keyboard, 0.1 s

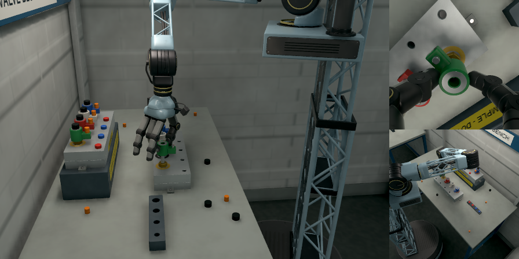R -103 536 1133, -2 100 -3, -61 -3 -79, 33, tips 0 -30 175, 30 95 177, 0 27 177, -30 94 176. Base. Camera 684, 0 39 92, 100 -1 0

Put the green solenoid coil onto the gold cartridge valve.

> f3 x15
